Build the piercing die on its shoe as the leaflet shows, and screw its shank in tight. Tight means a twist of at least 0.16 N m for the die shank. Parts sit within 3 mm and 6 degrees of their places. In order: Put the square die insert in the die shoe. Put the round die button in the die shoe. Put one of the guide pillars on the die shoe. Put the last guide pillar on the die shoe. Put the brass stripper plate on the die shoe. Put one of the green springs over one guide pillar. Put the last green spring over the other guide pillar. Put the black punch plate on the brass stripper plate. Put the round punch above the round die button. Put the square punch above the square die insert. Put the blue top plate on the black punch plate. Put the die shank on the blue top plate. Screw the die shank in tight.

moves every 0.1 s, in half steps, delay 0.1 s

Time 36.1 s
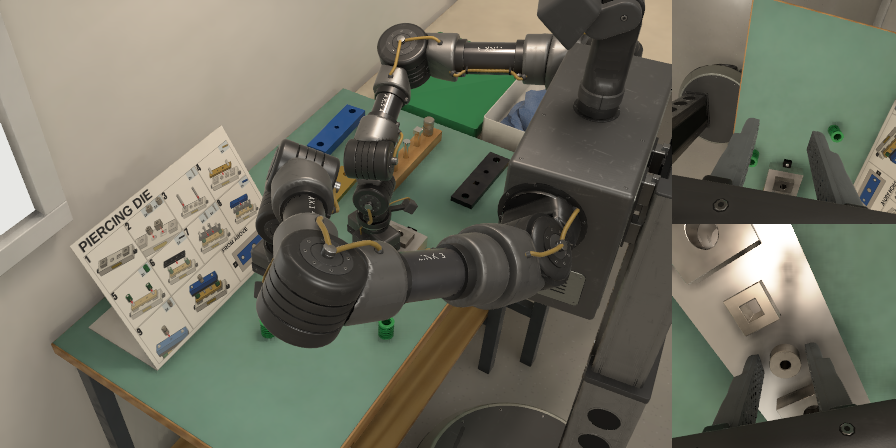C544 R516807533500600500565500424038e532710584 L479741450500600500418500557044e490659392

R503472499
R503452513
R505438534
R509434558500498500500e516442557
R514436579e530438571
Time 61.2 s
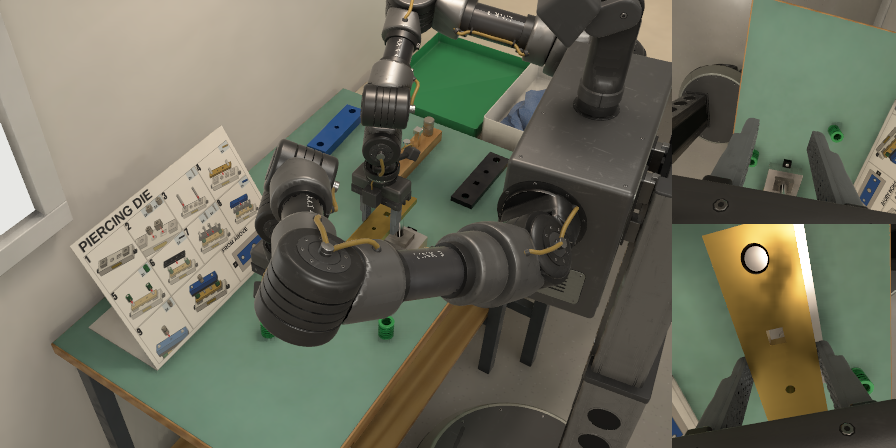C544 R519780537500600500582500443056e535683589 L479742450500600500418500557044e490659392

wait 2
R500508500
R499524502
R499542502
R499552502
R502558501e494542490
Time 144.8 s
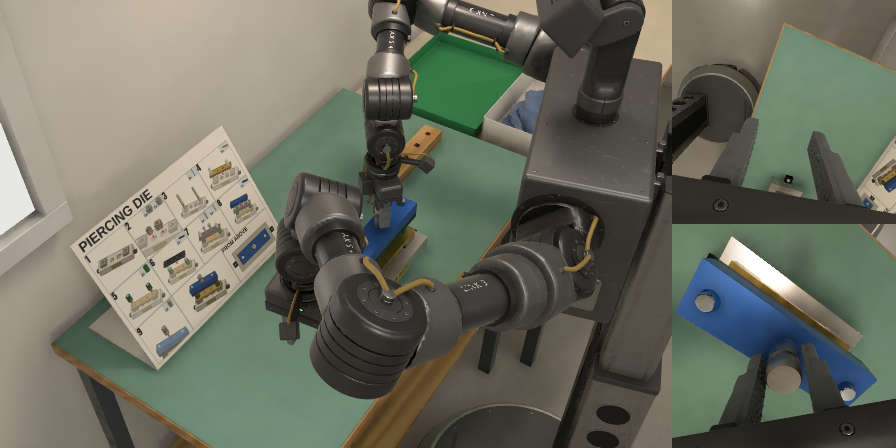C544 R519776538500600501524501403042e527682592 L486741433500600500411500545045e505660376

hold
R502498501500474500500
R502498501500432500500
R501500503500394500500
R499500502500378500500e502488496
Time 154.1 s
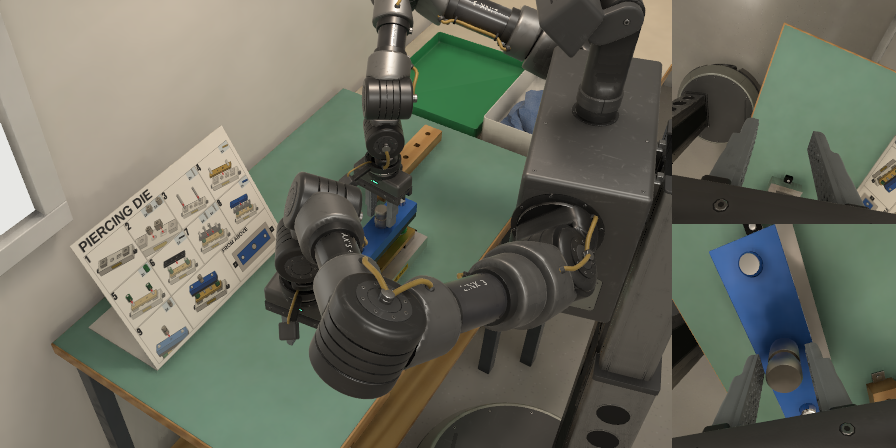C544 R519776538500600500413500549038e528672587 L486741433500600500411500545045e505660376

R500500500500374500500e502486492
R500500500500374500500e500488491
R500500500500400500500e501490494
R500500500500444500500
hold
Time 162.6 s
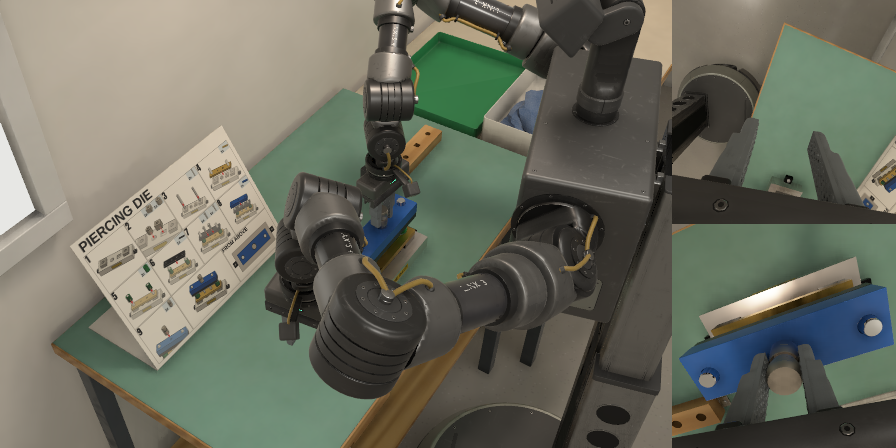C544 R520777537500600500433500425026e528668585 L486741433500600500411500545045e505660376

R500500500500544500500
R500500500500584500500
R500500500500612500500
R500500500500618500500e499510506
R500500500500620500500e499508506
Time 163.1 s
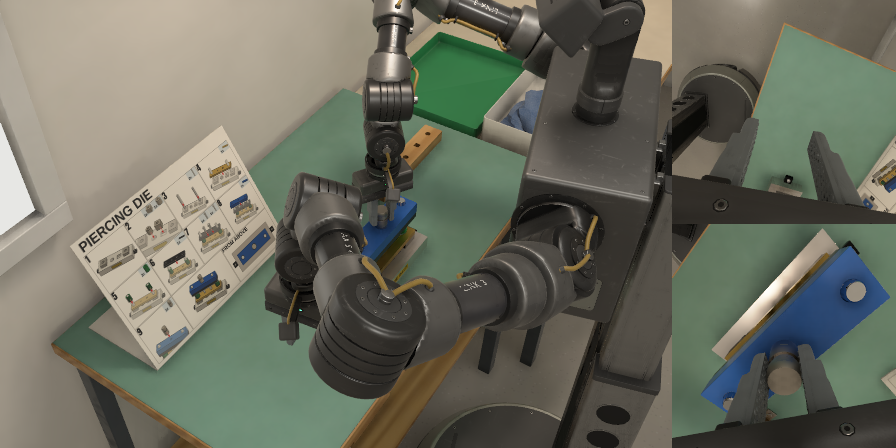C544 R519777537500600500402500480026e527671586 L486741433500600500411500545045e505660376

R500500500500620500500e499508506
R499500502500618500500e500512509
R501500503500618500500e500512509
R501500503500618500500e500512509
R501500503500620500500e500510509
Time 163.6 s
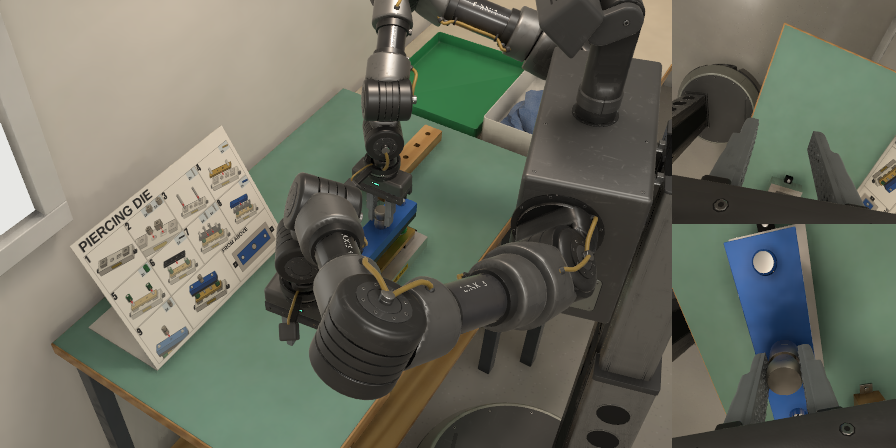C544 R519777537500600500428500570026e527673588 L486741433500600500411500545045e505660376

R501500503500620500500e500512509
R502500501500620500500e500512509
R502500501500618500500e500512509
R502500501500618500500e499510506
R502500501500620500500e499510506
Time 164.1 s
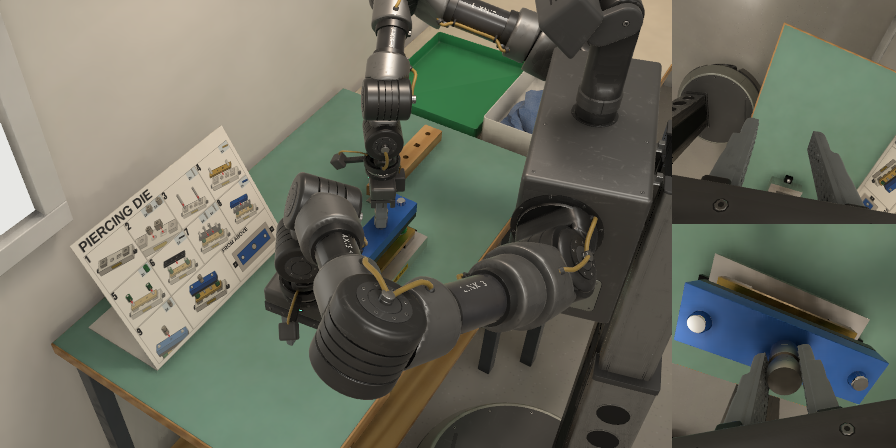C544 R519777538500600500518500598026e527676590 L486741433500600500411500545045e505660376

R502500501500620500500e499510506
R502500501500620500500e499512506
R502500501500618500500e499510506
R502500501500618500500e498510504
R503500499500618500500e498510504
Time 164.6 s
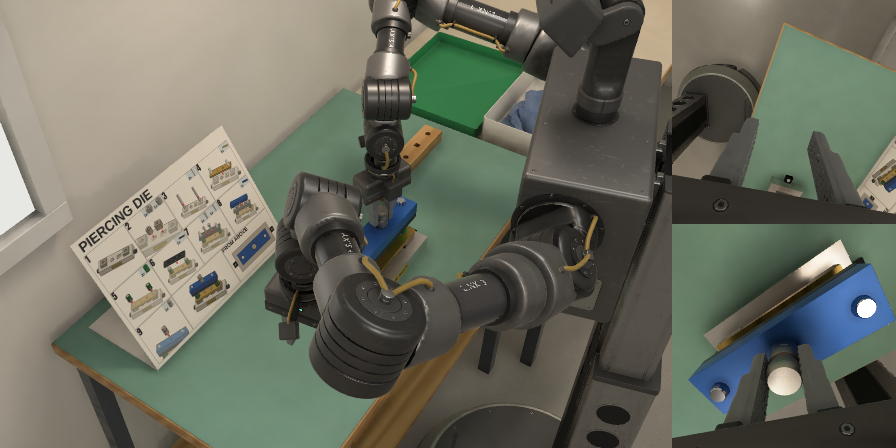C544 R519777538500600500592500540026e527678591 L486741433500600500411500545045e505660376

R503500499500620500500e498510504
R502500501500618500500e499510502
R502500501500608500500e501510503
R502500501500594500500e499508502
R500500500500578500500
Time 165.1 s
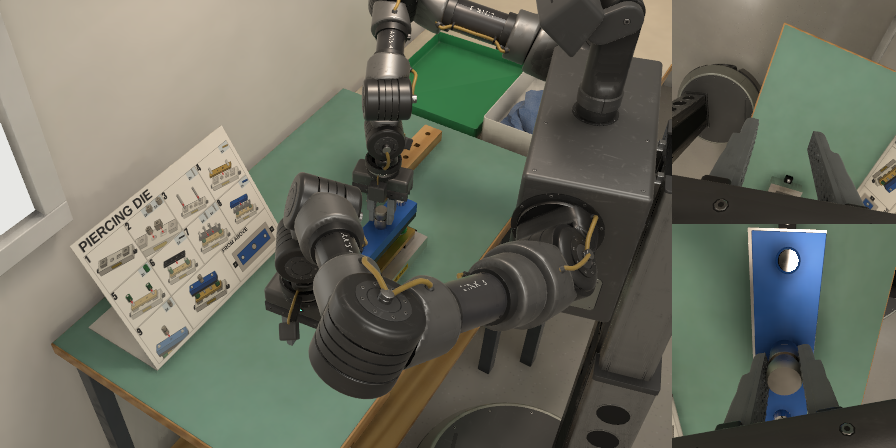C544 R520777538500600500588500453026e527681592 L486741433500600500411500545045e505660376

R500500500500566500500
R501500498500552500500
R500500500500542500500
R500500500500526500500
hold
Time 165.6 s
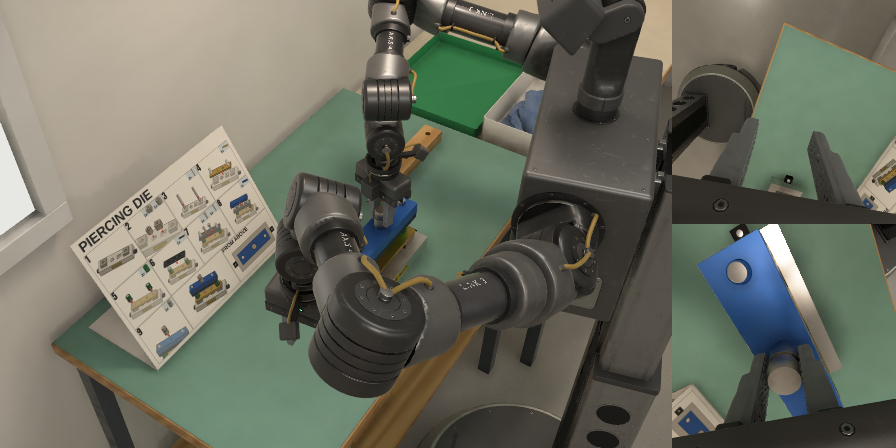C544 R520777538500600500563500422026e527682592 L486741433500600500411500545045e505660376

hold
R500500500
hold
R500500500500504500524
hold
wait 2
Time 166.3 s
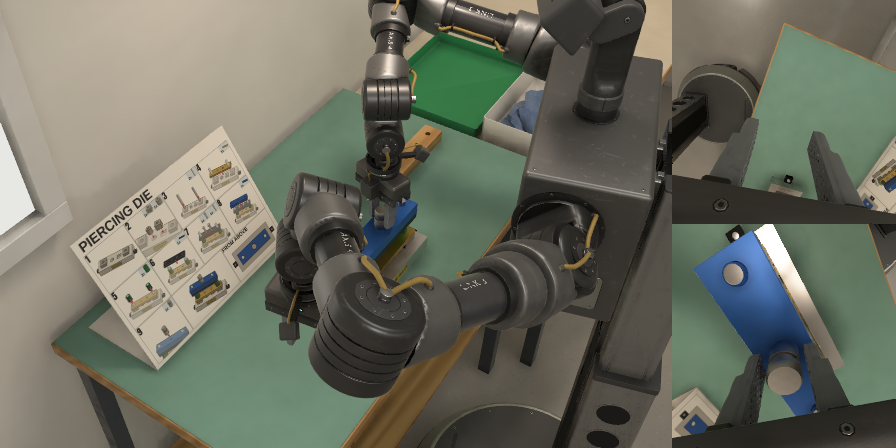C544 R520777538500600500562500421050e527682592 L486741433500600500411500545045e505660376

hold
hold
R502490501
R503474499
R504448502
R504428506
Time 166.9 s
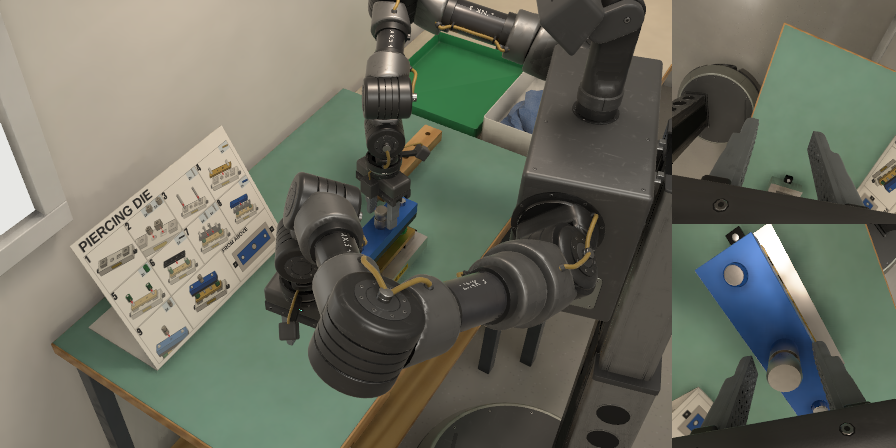C544 R520774538500600500561500421050e528679593 L486741433500600500411500545045e505660376

R508416524e536428527
R519418552
R528428574e567428567
R534444588500500500500e575434573
R528462583e568452565
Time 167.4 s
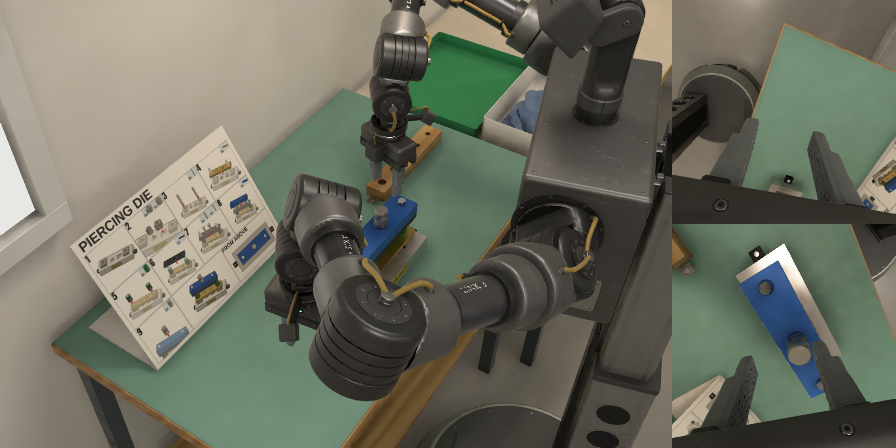C544 R524756548499600500561500421050e540662604 L486741433500600500411500545045e505660376

R519478565
R507490539
R502498519
hold
hold
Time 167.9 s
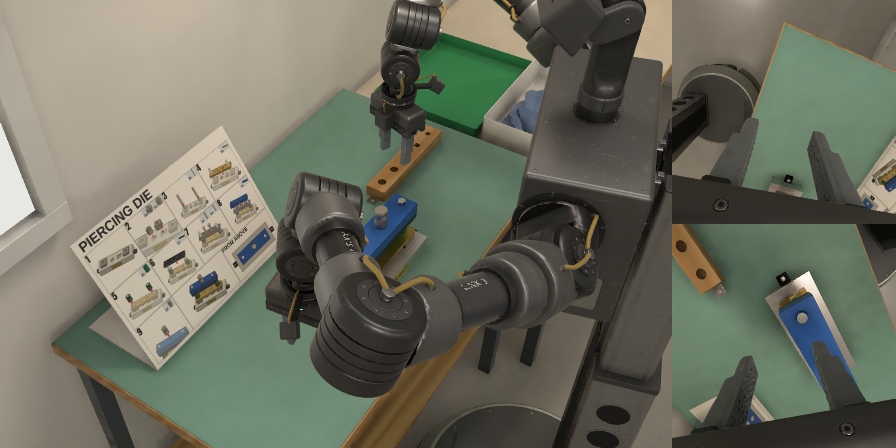C544 R527752559500600500561500421050e548660612 L486741433500600500411500545045e505660376

hold
hold
hold
hold
hold
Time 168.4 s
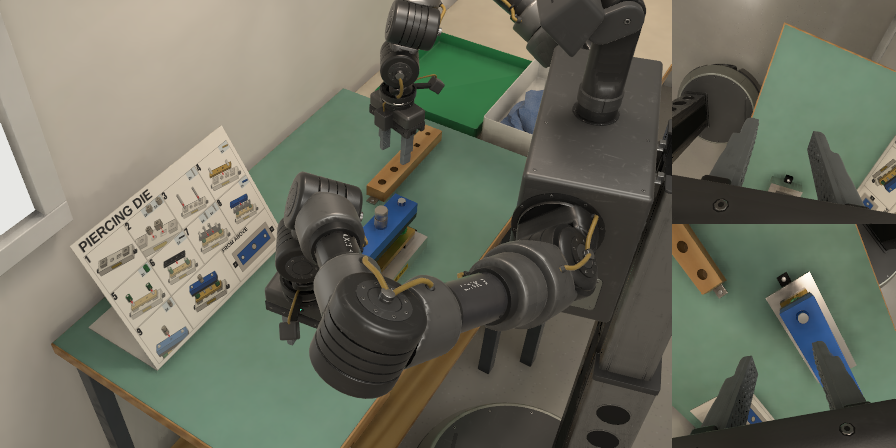C544 R527752559500600500561500421050e548660612 L486741433500600500411500545045e505660376

hold
hold
hold
hold
hold
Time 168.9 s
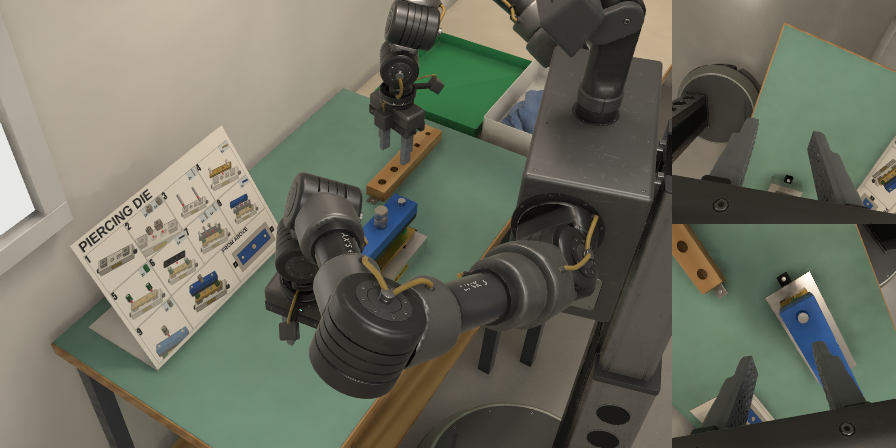C544 R527752559500600500561500421050e548660612 L486741433500600500411500545045e505660376

hold
hold
hold
hold
hold
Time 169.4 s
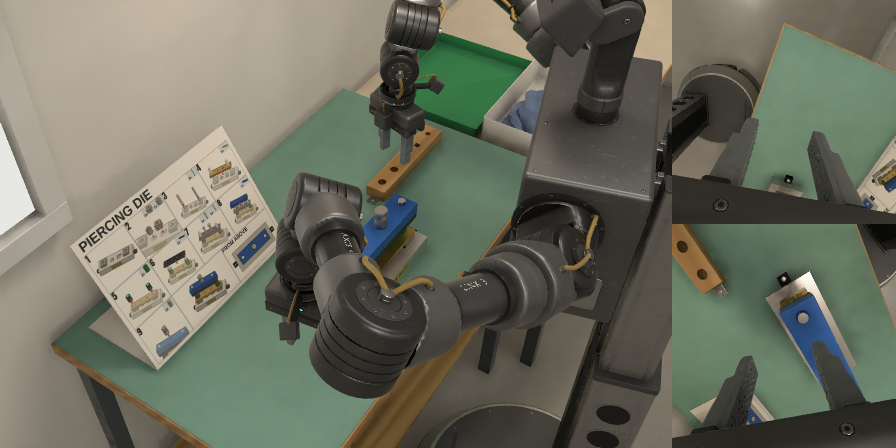C544 R527752559500600500561500421050e548660612 L486741433500600500411500545045e505660376

done
